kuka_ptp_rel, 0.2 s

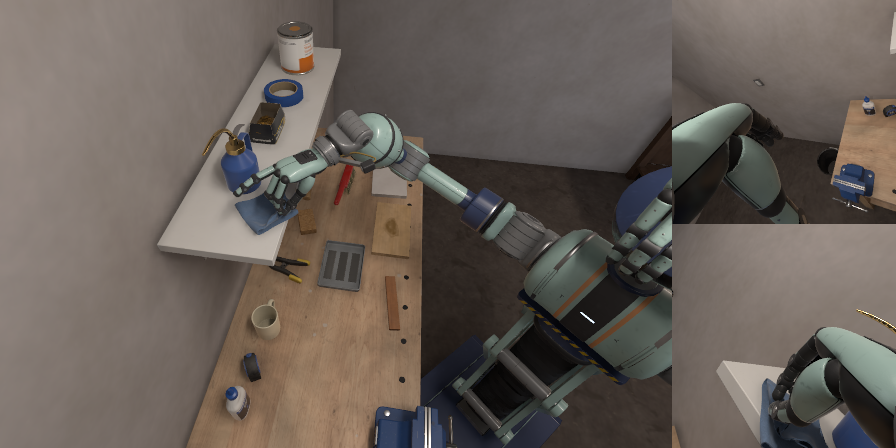R joints 125 75 -80 87 79 -66 16, 574 -511 581, 53 -1 -85, 84 -5 53, 0, tips 16 33 125, 21 46 120, 5 39 108, -16 134 108. L joints 170 -8 -105 31 131 -116 42, 313 -32 790, 0 0 -100, -100 0 0, 96, tips 15 12 123, 21 -106 124, 4 -106 125, -13 -107 122. Torso joints 491. Camera 784 -28 1144, -38 -52 -76, -81 59 0

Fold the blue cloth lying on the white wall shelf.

R: PTP_REL {A1 1.89, A2 -4.28, A3 -0.90, A4 -6.85, A5 3.42, A6 -7.19, A7 -3.26}
